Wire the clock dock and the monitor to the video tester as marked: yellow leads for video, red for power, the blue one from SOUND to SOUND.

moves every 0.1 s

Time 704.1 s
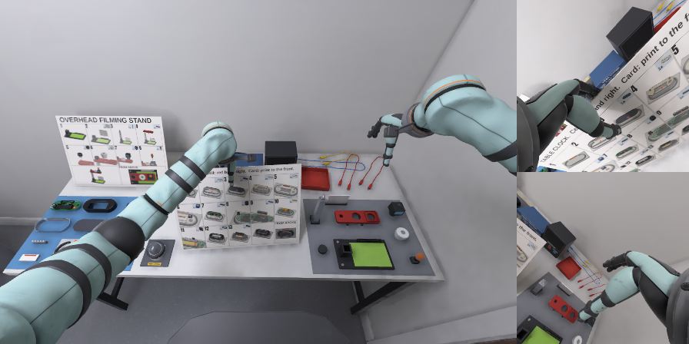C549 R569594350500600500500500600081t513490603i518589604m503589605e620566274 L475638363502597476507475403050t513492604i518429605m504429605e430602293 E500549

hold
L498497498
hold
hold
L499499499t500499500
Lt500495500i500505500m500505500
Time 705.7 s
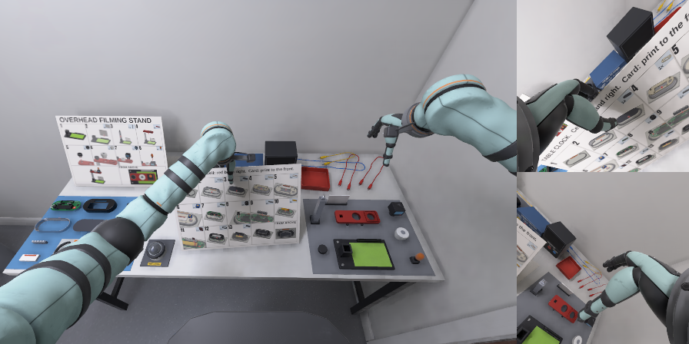C549 R569594350500600500500500600081t513490603i518589604m503589605e620566274 L474637363502597476507475403021t513479605i518446606m504445605e430602293 E500549

Lt500495500i500506500m500505500
Lt499495500i500502500m500506500
Lt499495500i500500499m500506500
Lt500495500m500501500
Lt500495500i500499500m500499499
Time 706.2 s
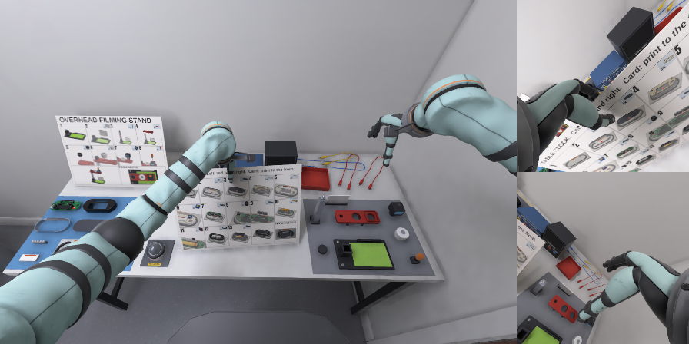C549 R569594350500600500500500600081t513490603i518589604m503589605e620566274 L474637363502597476507475403010t513473605i518448605m504451606e430602293 E500549

Lt500495500
Lt500495500i500499500
Lt500495500i500499500
Lt500495500
Lt501493497i500506499m500504499
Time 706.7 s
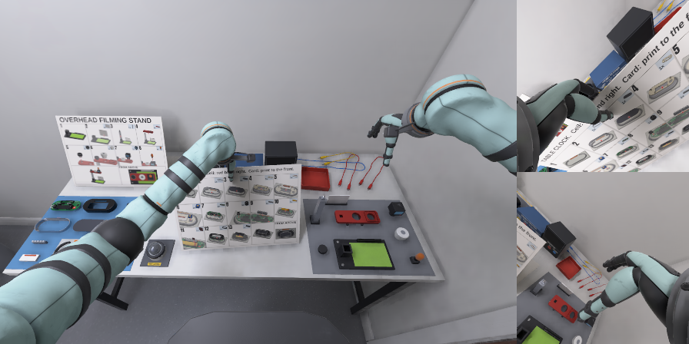C549 R569594350500600500500500600081t513490603i518589604m503589605e620566274 L474638363502597475507475403005t513465605i518447605m504448606e429602293 E500549

Lt502483492i499513496m500507497
Lt503476485i499519492m500510495
Lt503476485i499517492m500510495
Li499518492m501511495
Lt504478487
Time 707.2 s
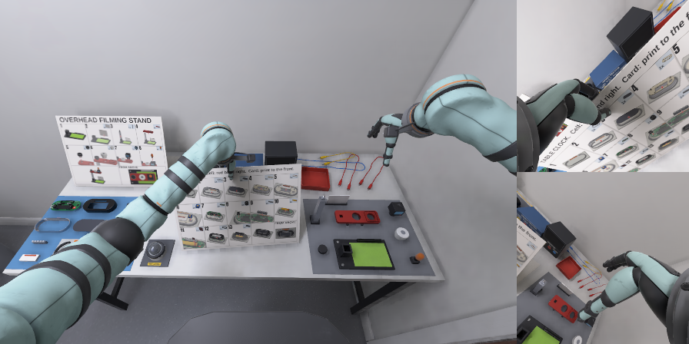C549 R569594350500600500500500600081t513490603i518589604m503589605e620566274 L474638363502597475507475403000t514460602i520451605m504450605e430602293 E500549

hold
hold
hold
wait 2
L501493491502501499500
L503489483505501499500e492508492
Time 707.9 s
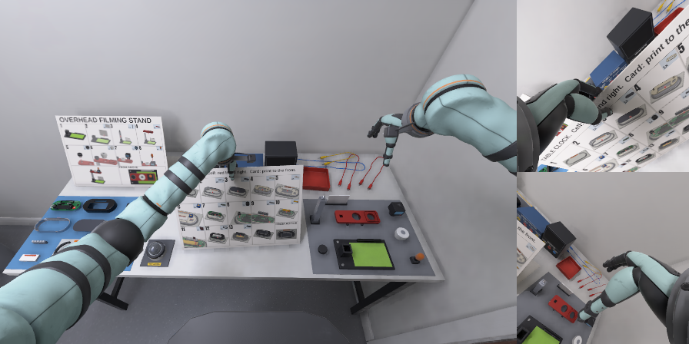C549 R569594350500600500500500600081t513490603i518589604m503589605e620566274 L475637361502597477507477403000t516461603i524452604m505451605e429603292 E500549

L502488478507500500500
L501488474507500501500t501476486i492517491m499509496
L502488470508500501500
L503488468508500500500
L502488467508500500500
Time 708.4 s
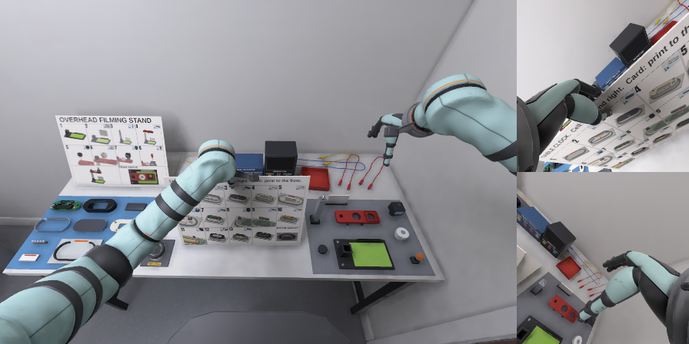C549 R569594350500600500500500600081t513490603i518589604m503589605e620566274 L476632350501600490507490401000t515461603i522453604m504451605e424611283 E500549

L501489469507500501500
L499487480504500501500
L498483492t503476486m501510495
L499478498500500500500e507497506
L499473500e509495509
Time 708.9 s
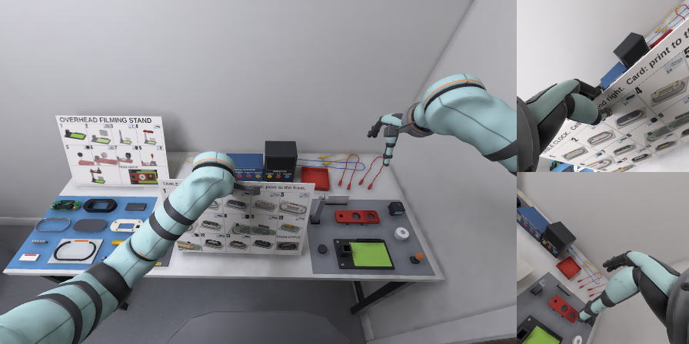C548 R569594351500600500500500600081t513490603i518589604m503589605e620566275 L477623340500600499507499400000t515461603i522453604m504451605e425615278 E500549

L499468500i494518491e508492514
L499465499e504487519
L499464498e503484521
R499498498 L497466498e502485519
L487479498500498500500e496492509
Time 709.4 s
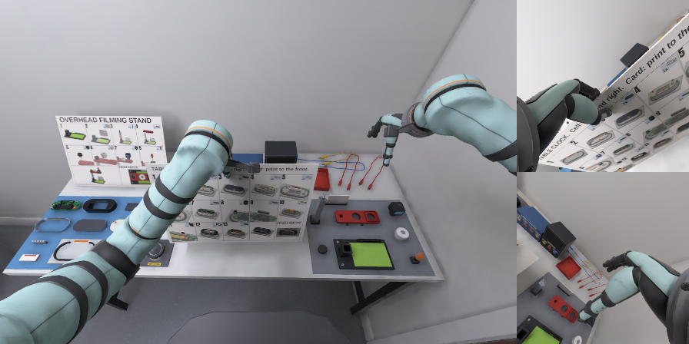C549 R569594351500600500500500600081t513490603i518589604m503589605e620566274 L476606340501600499507499400000t514461603i519452605m505451605e428608287 E500549

L474492499500496500500
L461497500500494500500
L453499501500492500500
L449498501500492500500e463496491
L447497500500492500500e448484493
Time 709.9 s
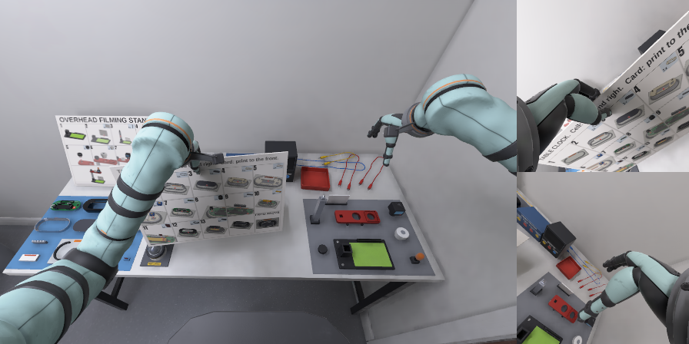C549 R569594351500600500500500600081t513490603i518589604m503589605e620566274 L456604340501600499518499402000t514461603i519452605m505451605e415608283 E500549

L447497500500491501500e441475491
L448497499500491501500e449477487
L448498499500491500500e463487481
L448499499500491500500e473495478
L447498499500491500500e478496477
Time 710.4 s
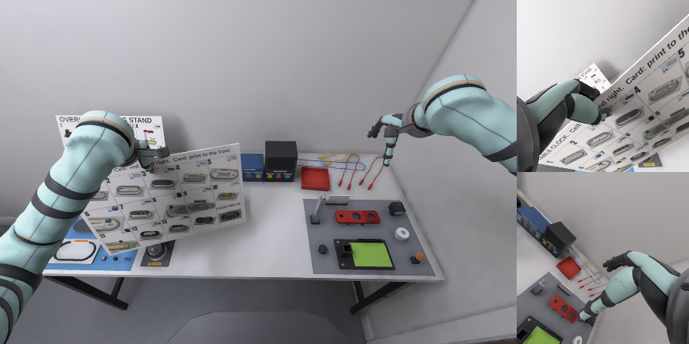C549 R569594351500600500500500600081t513490603i518589604m503589605e620566274 L430604341501600499533499406000t514461603i519452605m505451605e391599274 E500549

L447499498500491500500e480497477
L447499495500490501500e482497477
L447500492500490501500
L448500490500490501500
L454500488500490501500
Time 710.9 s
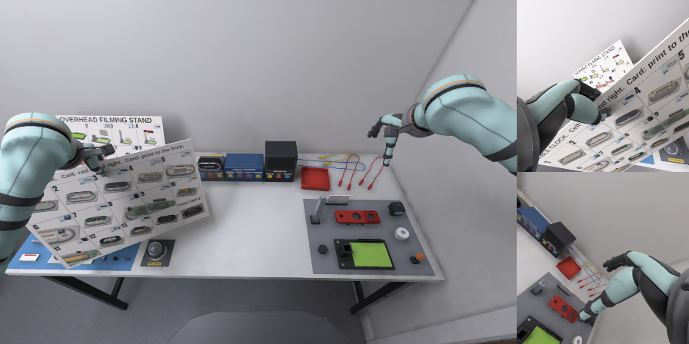C549 R569594351500600500500500600081t513490603i518589604m503589605e620566274 L398605338501600499551499414000t514461603i519452605m505451605e381597260 E500549

L473498491500494500500t504477487
L492497496
hold
hold
hold
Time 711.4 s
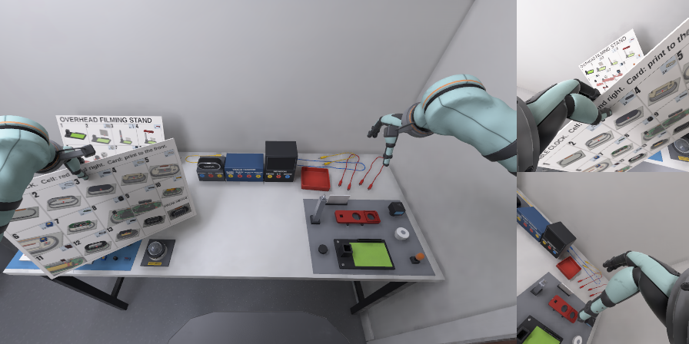C548 R569594351500600500500500600081t513490603i518589604m503589605e620566275 L391605336501600499555498417000t514461603i519452605m505451605e378597257 E500549

hold
L502498498
hold
L501498499
hold
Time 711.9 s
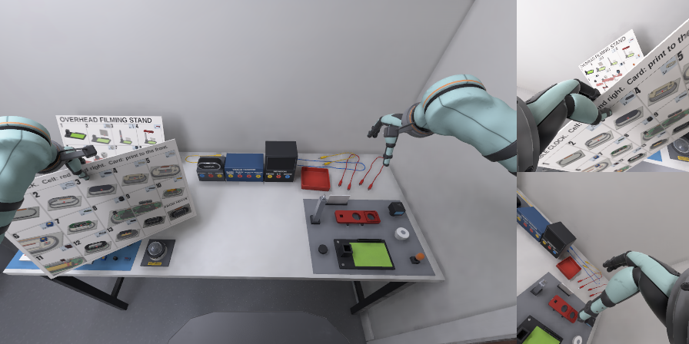C548 R569594351500600500500500600081t513490603i518589604m503589605e620566275 L392605336501600499555498417000t514461603i519452605m505451605e379597257 E500549

hold
L482498489500495500500e497501488
L462499478500490500500e492500475
L455499470501488500500e490499468
L456500466500488501500e492499466
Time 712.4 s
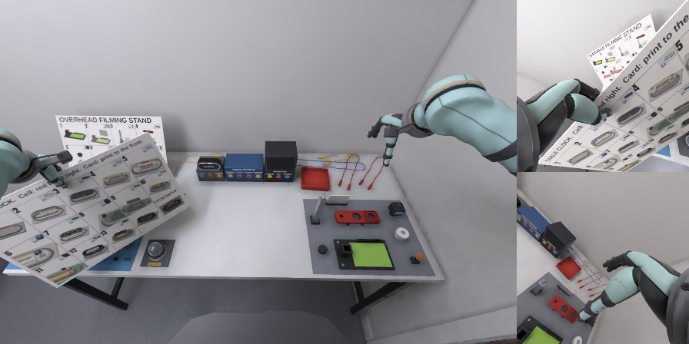C549 R569594350500600500500500600081t513490603i518589604m503589605e620566274 L379606329502600500565499424000t514461603i519452604m505451605e376597247 E500549

L459501464500488501500
L462501463500488501500
L463502462499488501500
L464502461499488500500
L465502461500488500500
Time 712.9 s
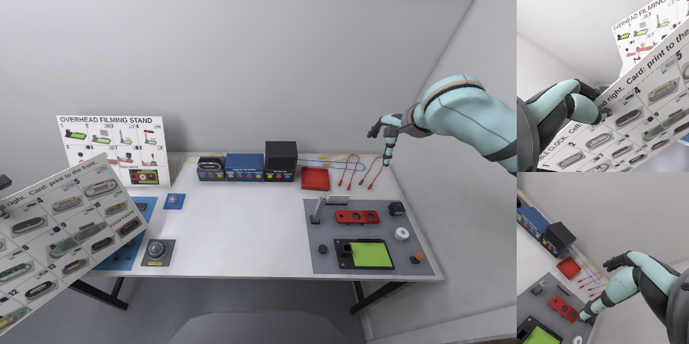C548 R569595351500600500500500600081t513490603i518589604m503589605e620566275 L357608309502600500580498440000t514461603i519452605m505452604e375597228 E500549

L466502460500488501500e507505471
L469504458499488501500
L472506455499488501500
L475506453500489501500
L479507453500490500500
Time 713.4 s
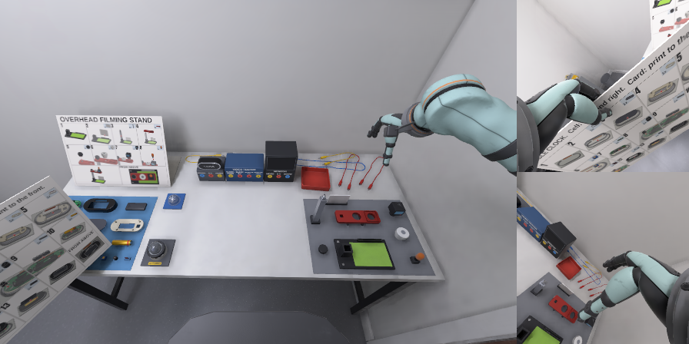C548 R569594351500600500500500600081t513490603i518589604m503589605e621566275 L340611286501600500591499459000t514461603i519452605m505452604e380599212 E500549

L483510451499490500500
L487513450499490501500t504477487i497519489
L491514449500491501500
L495514450500492500500
L498514451499493500500
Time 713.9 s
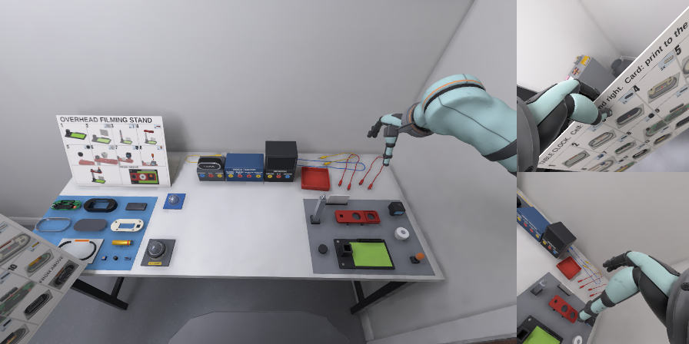C548 R569594351500600500500500600081t513490603i518589604m503589605e620566275 L333619259501600500597499475000t514461603i519453604m505452604e393601194 E500549

L501515452499493500500
L504517452500494501500
L506518452500495501500e537504478
L507517452499494500500
L507517452499494500500
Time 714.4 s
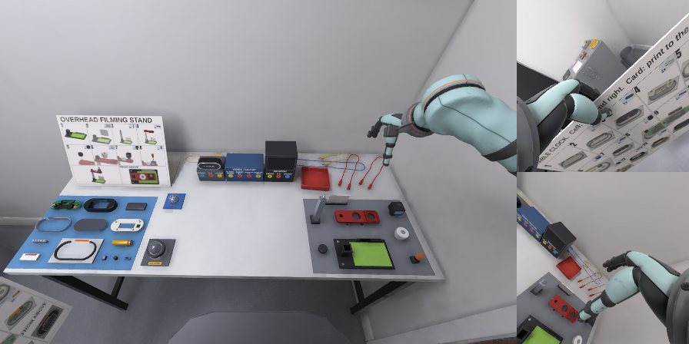C548 R569594351500600500500500600081t513490603i518589604m503589605e620566275 L335628235501600500599499485000t515461603i519453604m505452604e411602181 E500549

L506518452500495500500
L505518452500495500500
L505517454500494500500
L505516457499495500500
L505513464499496500500
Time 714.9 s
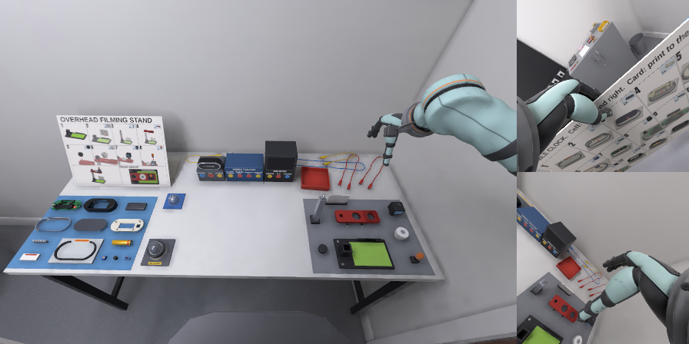C548 R569594351500600500500500600081t513490603i518589604m503589605e620566276 L338640207501600500600499496000t515461603i519453604m505452604e427600174 E500549

L505509473500497500500
L503504485500498500500
hold
hold
hold
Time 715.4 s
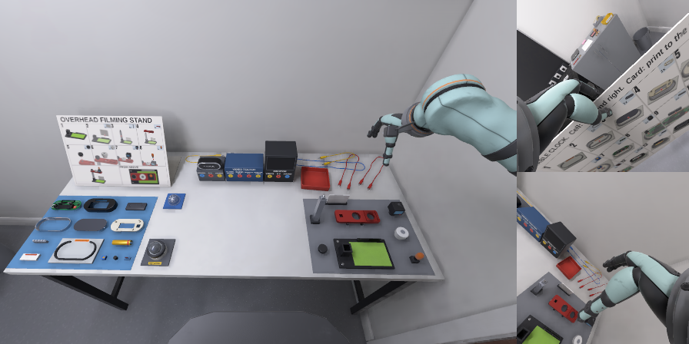C548 R569594351500600500500500600081t513490603i518589604m503589605e620566276 L339643199501600500600499499000t515462603i519453604m505452604e430599173 E500549

hold
hold
L499498502
hold
hold
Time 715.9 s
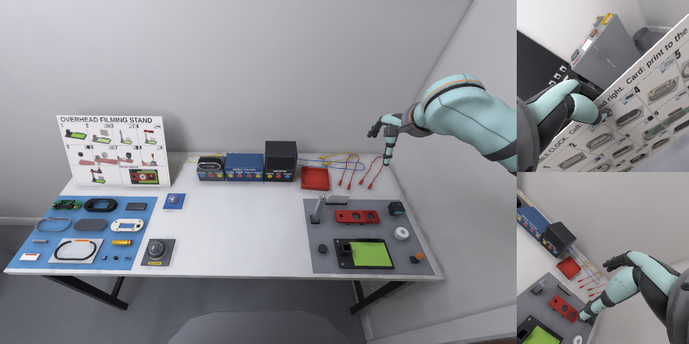C548 R569594351500600500500500600081t513490603i518589604m503589605e620566276 L339643200501600500600499499000t515462603i519453604m505452604e430599173 E500549

Lt503478487i498518490
hold
hold
B508502500
B522504500
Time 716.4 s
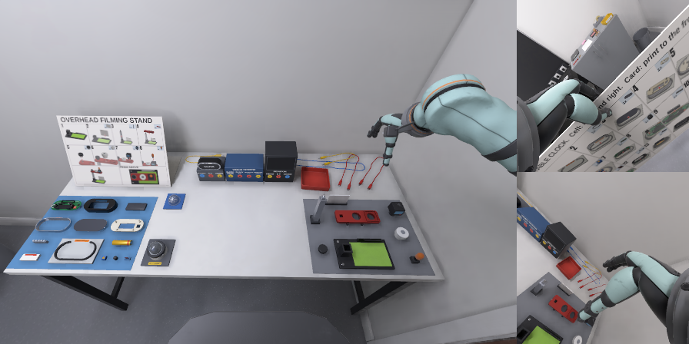C548 R569594351500600500500500600081t513490603i518589604m503589605e620566277 L338643200501600500600499499000t514461603i517452604m505452604e430599175 E500549

B535507500
B546509500
L498498510 B552510499
B551509499
B543508500
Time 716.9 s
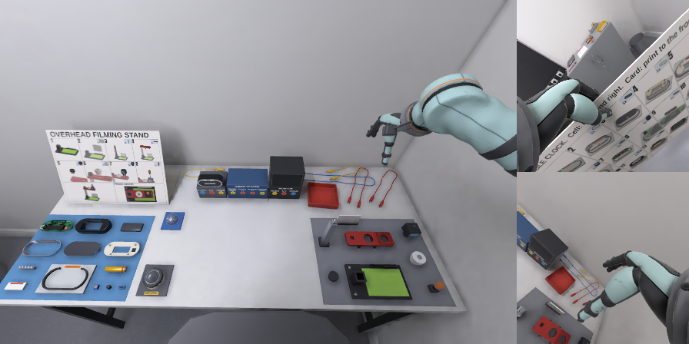C549 R569595351500600500500500600081t513490603i518589604m503589605e620566274 L339643200501600499600499499000t514461603i517452604m504453604e430599171 E500549

B531506500
Lt502478488i499518491 B516503500
hold
L502497494 B498500500
R501501503 B493499500
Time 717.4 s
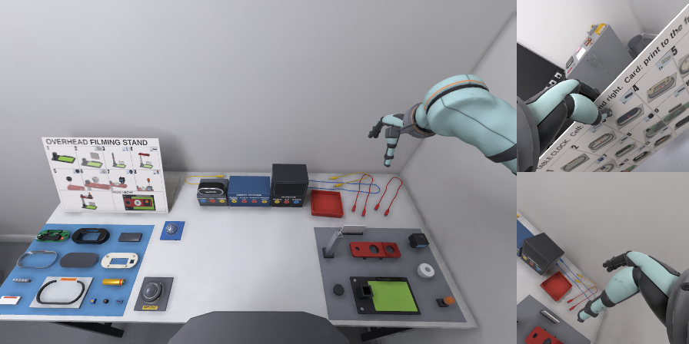C548 R569593351500600501500499600081t513490603i518589604m503589605e620566277 L338643200501600500600499499000t514462603i519453604m505453604e430599175 E500549

R499503510 B491498500
hold
hold
hold
hold
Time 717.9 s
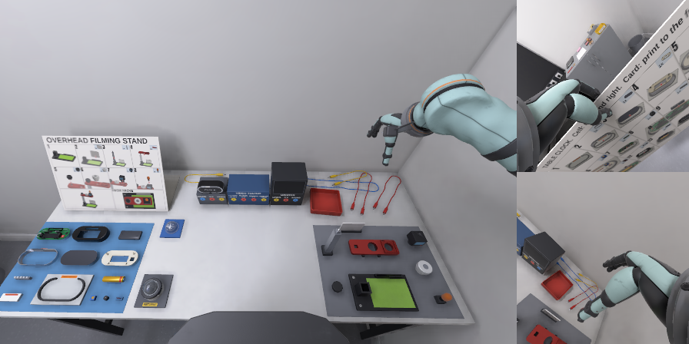C548 R569594351500600500500500600081t513490603i518589604m503589605e620566276 L338643200501600500600499499000t514462603i519453604m505452604e430599173 E500549

hold
L501498500
hold
hold
hold
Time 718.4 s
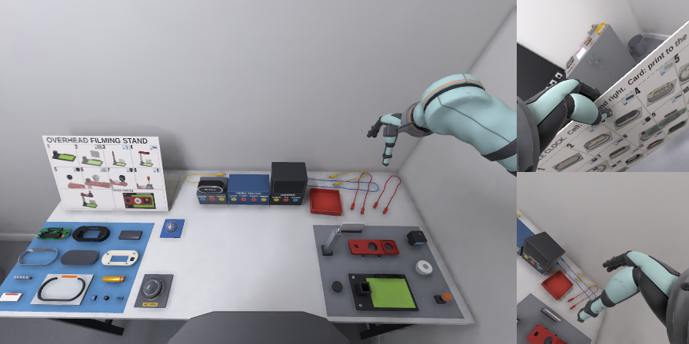C548 R569594351500600500500500600081t513490603i518589604m503589605e620566276 L339643200501600500600499499000t514462603i519453604m505453604e430599173 E500549

hold
hold
hold
hold
hold
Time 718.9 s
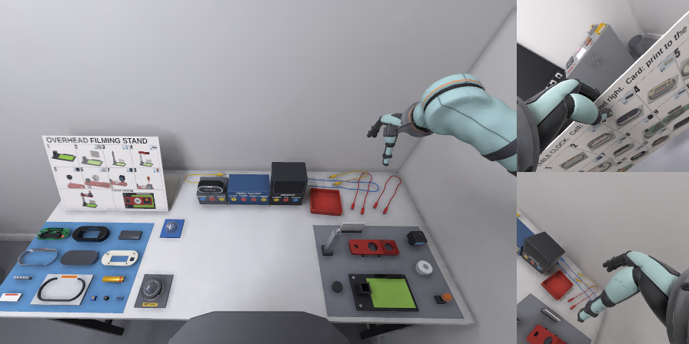C548 R569594351500600500500500600081t513490603i518589604m503589605e620566276 L339643200501600500600499499000t514462603i519453604m505452604e430599173 E500549

hold
R500501501 L500500501
R500505501e501501500 L500504501e499502497
R501510501e502504500 L500508501e499505495
R501514500e502510500 L500512500e499510496
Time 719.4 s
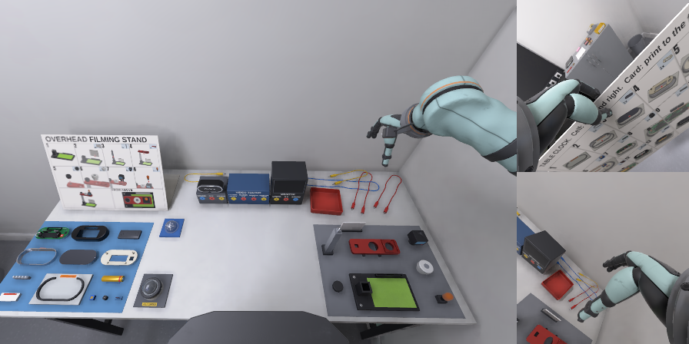C548 R569595351500600500500500600081t513490603i518589604m503589605e621565275 L338644200501600500600499499000t514462603i519453604m505452604e430598172 E500549

R500516500e501513500 L501515499e499512496
R500520501e501515500 L501518500e499515497
R501524501e501518500 L500522501e499518499
R500523501e501518500 L500521501e499517499
R500519501e501517501 L500517501e499515498
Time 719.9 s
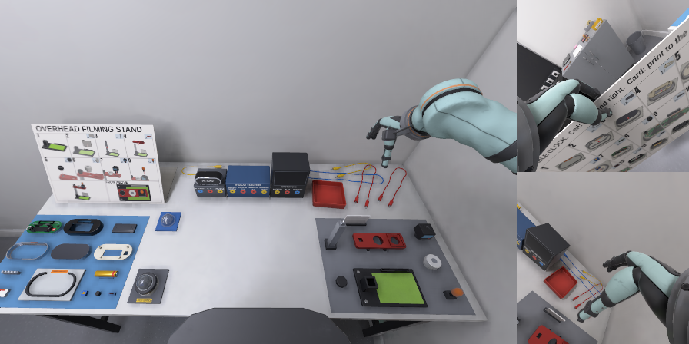C549 R569596350500600500500500600081t513490603i518589604m503589605e621564275 L339645199501600499600499499000t514462603i519453604m505453604e429597171 E500549

R501519501e501517501 L500517500i497519490e500516499
R501519501e501517501 L500517500e500516499
R500518500e501517502 L501517500e500515499
R500519500e501518502 L501517500e500515499
R500519501e501518502 L500517501e499516500
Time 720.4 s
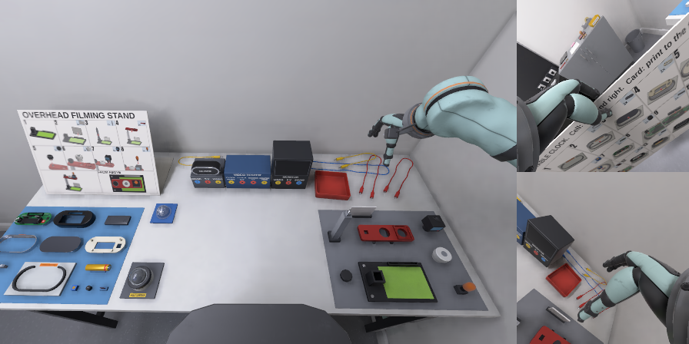C550 R569596348500600500500500600081t513490603i518589604m503589605e622561273 L339644197501600500600499499000t514462603i519453604m505453604e429593168 E500549

R500520501e501518502 L500518501e499516500
R500520501499500500500e502517502 L500518500e499515500
R501520500e502518502 L500518500e499516501
R501521500e502519501 L500519501e500516501
R500521501e502518502 L500519500499500500500e500515501
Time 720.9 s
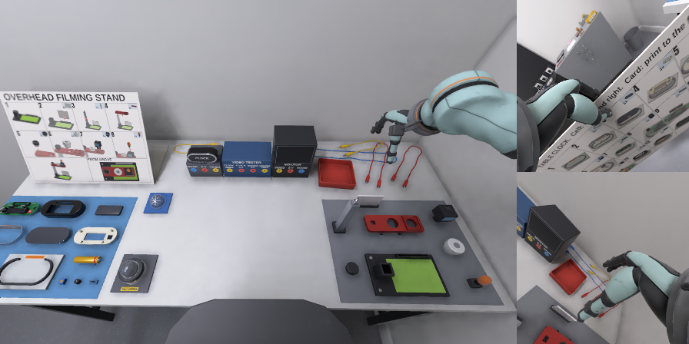C551 R569595345500600499500501600081t513490603i518589604m503589605e623560270 L339643194501600500600499499000t514462603i519453604m505453604e429591165 E500549

R500518501e502517502 L500517500e500514501
R500517500e502516502 L500516500e500513501
R500520500e502517502 L500517500e500513501
R500520500e502517502 L501517500e500514501
R501521501e503518502 L501519500e501515502
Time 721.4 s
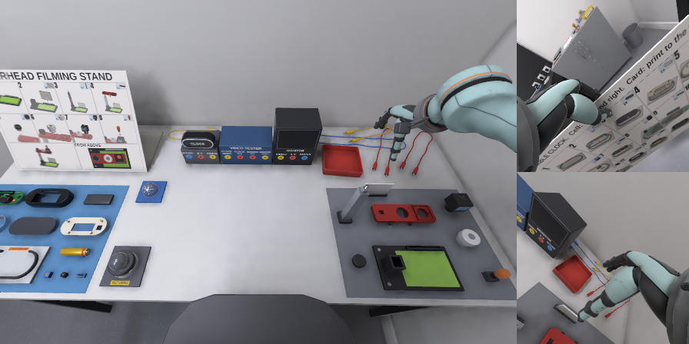C554 R569594339500600500500500600081t513490603i518589604m503589605e624556266 L339641188501600499600499499000t514462603i519453604m505453604e429585160 E500549

R501521501e502518502 L500520500e500515503
R500517500e502515502 L500517500e500512502
R500518500e502515502 L500517500e500512502
R500519500e502516502 L500517500e499513502
R500518500e503516502 L500518500e500512503
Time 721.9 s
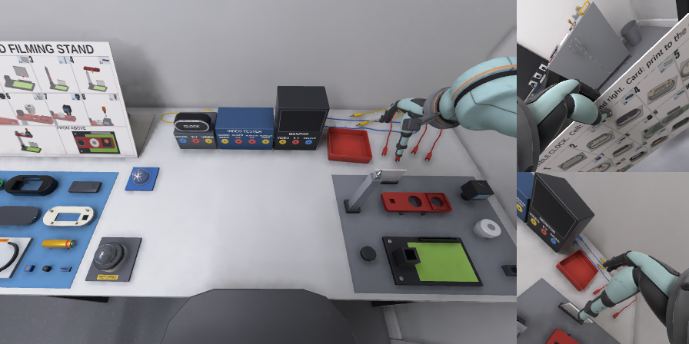C557 R569592334500600500500500600081t513490603i518589604m503589605e625552261 L338640182501600499600499499000t514462603i519453604m505453604e428580156 E500549

R500519500e502516502 L500519500e500512503
R500516499e502513502 L500515500e500510503
R501515499e502512501 L500515499e499509502
R501515499e502511501 L500515499e499507502
R500512499e502509501 L500512500501500500500e498505503
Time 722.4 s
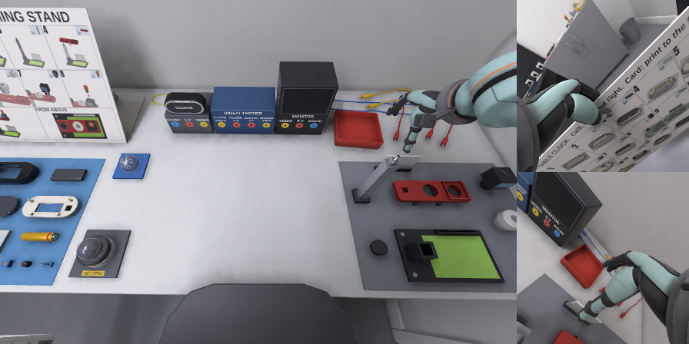C559 R569590327500600500500500600081t513490603i518589604m503589605e626547256 L338638176501600499600499499000t514462603i519453604m505453604e428574151 E500549

R500508499e502507501 L501509500e499503502
R500504499501500500500e501504501 L501505499e499500501
R500500499 L500500500e499498500
Le499497499
hold
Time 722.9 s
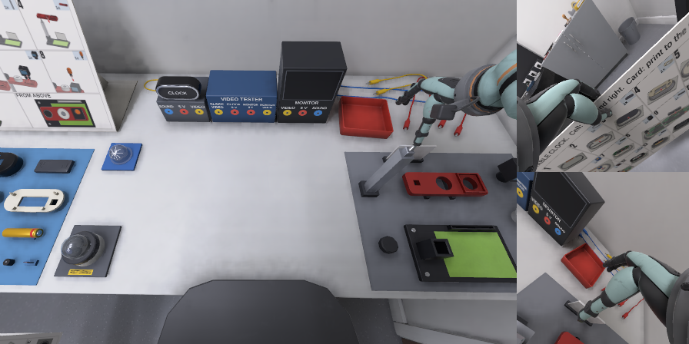C561 R569585323500600501500499600081t513490603i518589604m503589605e627541251 L339634172501600499600499499000t514462603i519453604m505453604e427567147 E500549

hold
hold
hold
Ri499500500m500492500
Ri497500500m500471494
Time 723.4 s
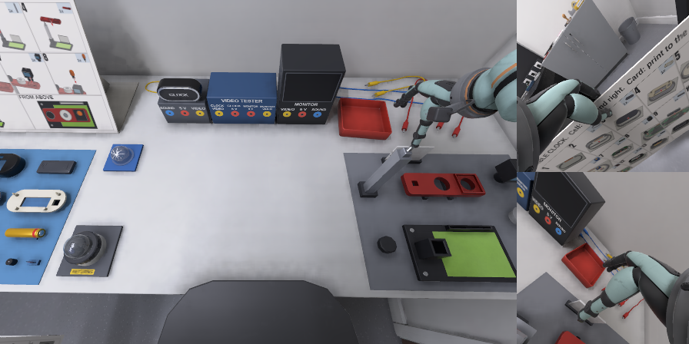C561 R569586323500600500500500600081t513490603i518589604m503588605e627542252 L339635173501600499600499499000t514462603i519453604m505453604e427568148 E500549

Ri496500500m501454476
Ri496500500m502458464
Rm503477467
hold
Rm500498493
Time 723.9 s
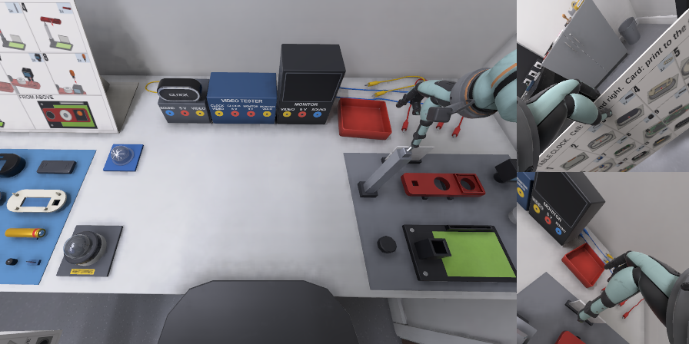C561 R569586323500600500500500600060t513489603i513588604m505537567e627542252 L339635173501600499600499499000t514462603i519453604m505453604e427568148 E500549

Rm500499495
R501500505500499500500t500503501i500496501m500500497
R505504521500496501500t500508501i500491498
R510509536500493502500t500511497i500488492
R513513544500492503500t500511492i500490489
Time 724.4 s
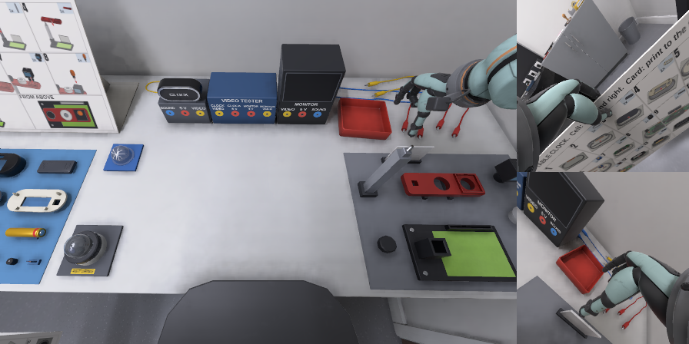C561 R571588332499600500495500600047t513497604i513577603m505537563e626547256 L339635173501600499600499499000t514462603i519453604m505453604e427568148 E500549

R513515548500491503500t500511488i500491488
R513516548501491503500t500510489i500490493
R512516548501491503500t501512493i501490496
R513515548501491502500t501511497i501491499
R513515548501491502500i501495500
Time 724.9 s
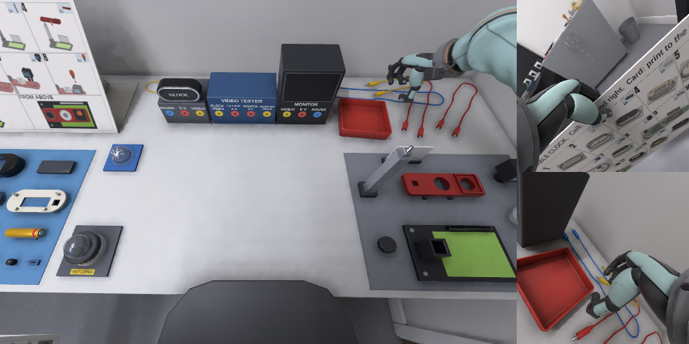C561 R577596356493600498479501598024t514513591i514563591m505537563e617560270 L338635173501600499600499499000t514462603i519453604m505453604e427568148 E500549

R512517546501491502500t500503499i501495500
R510520539501491502500t500505499
R507523527501493501500t499499499i500497499m500500499
R505522516501495500500t500497500i500499500m500500499
R503512507t501502500m500499500
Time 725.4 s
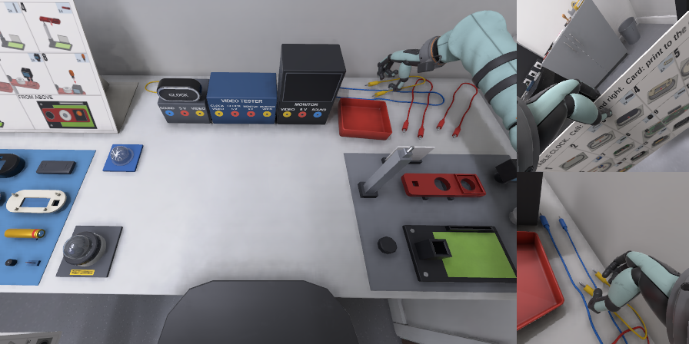C561 R583608376490599496464500593015t513519590i514556591m505537562e601567285 L339635172501600499600499499000t514462603i519453604m505453604e427568148 E500549

Rm500500501
R500499499500500500500
Rt500503499i501495498m500500499
Rt500499500i499500500m500500499
Rt500500501i500501501
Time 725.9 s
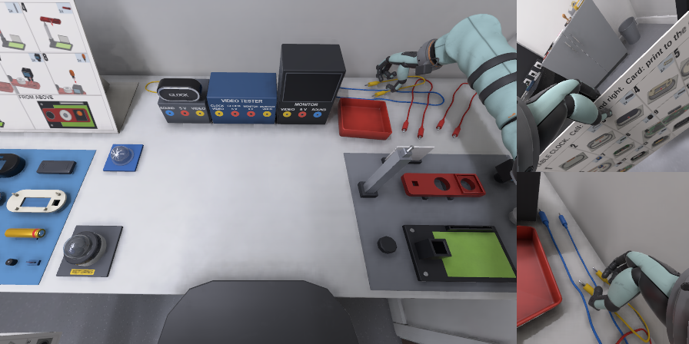C561 R583610377490599495462500593011t515522590i515554591m505536562e600567286 L339635173501600499600499499000t514462603i519453604m505453604e427568148 E500549

R500498499t500500501m500500501
R500497499
hold
R501498498
hold
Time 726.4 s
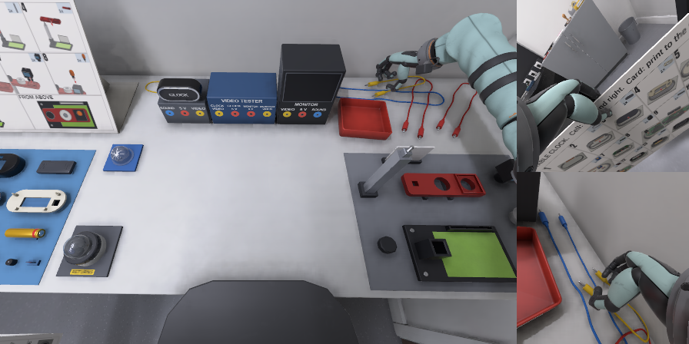C561 R583610377490599496462500593011t515522591i515556592m505536563e600567286 L339635173501600499600499499000t514462603i519453604m505453604e427568148 E500549

R500498499
hold
R502504499
R504512497501499500500
R504515497
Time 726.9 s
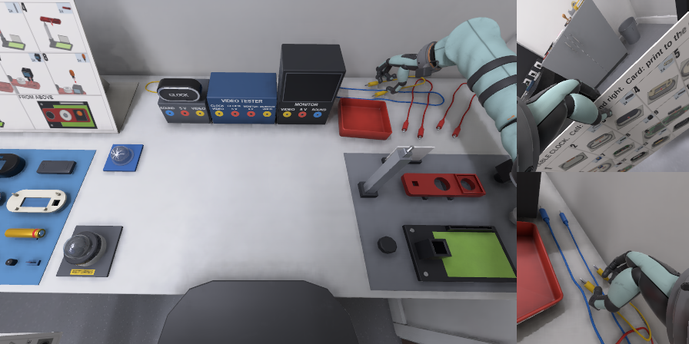C561 R584611377490599496462500593011t515522591i515556592m505536563e600569285 L339635173501600499600499499000t514462603i519453604m505453604e427568148 E500549

R503514498
R501511499
R501508499
R501504499
hold
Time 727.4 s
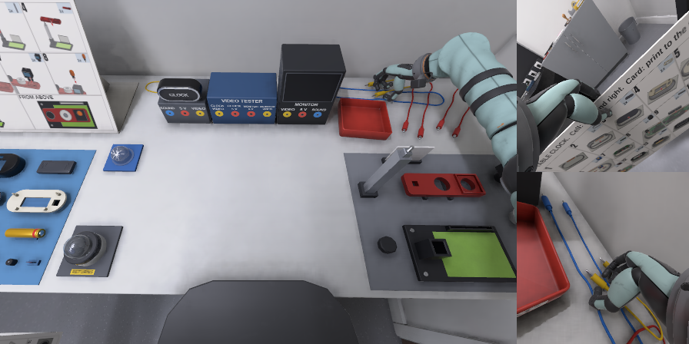C561 R585618376490599497462499592012t515522591i515556591m505536563e599571285 L339635173501600499600499499000t514462603i519453604m505453604e427568148 E500549

Ri499500500
hold
hold
R501501499
hold
